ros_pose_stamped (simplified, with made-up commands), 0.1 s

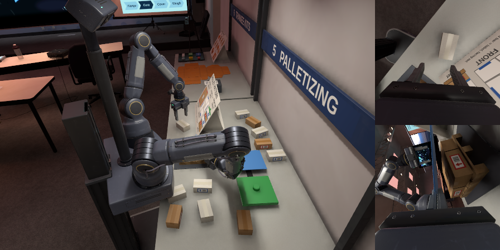R 349 -22 115, -34 94 -7, -11 -11 -99, 1. L 356 314 131, -1 0 -100, 93 36 -1, 66. Base. Camera 21 -894 919, 24 79 -57, 94 -34 -7
right_pose: {position: {x: 0.3490, y: -0.0220, z: 0.1154}, orientation: {x: -0.728, y: -0.075, z: 0.164, w: 0.661}}
right_gripper: {position: 0.0008}
left_pose: {position: {x: 0.3558, y: 0.3137, z: 0.1310}, orientation: {x: -0.567, y: -0.823, z: 0.003, w: 0.001}}
left_gripper: {position: 0.0658}
base: {forward: 0.0000, left: 0.0000, turn_left: 0.000}

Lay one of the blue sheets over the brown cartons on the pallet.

right_pose: {position: {x: 0.3283, y: -0.0150, z: 0.1168}, orientation: {x: -0.719, y: -0.136, z: 0.212, w: 0.648}}
right_gripper: {position: 0.0000}
left_pose: {position: {x: 0.3558, y: 0.3138, z: 0.1309}, orientation: {x: -0.567, y: -0.824, z: 0.003, w: 0.001}}
base: {forward: 0.0001, left: 0.0000, turn_left: 0.000}
